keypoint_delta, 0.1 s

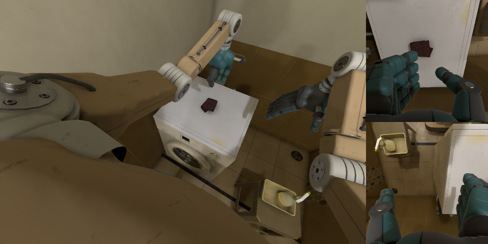R 504 506 344, 0 100 0, -85 0 53, 156, tips 0 -96 181, 43 93 184, 14 93 184, -14 93 184, -43 93 184. L 172 488 588, -1 100 0, -53 0 -85, 41, tips 0 35 180, 43 -32 184, 14 -32 184, -14 -32 184, -43 -32 184. Camera 1605, 0 84 54, 100 0 0

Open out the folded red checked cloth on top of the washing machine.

R500503501500501499500501499t500500500 L500504500498500496503500504t500501500i500500500m500500500r500500500l500500500
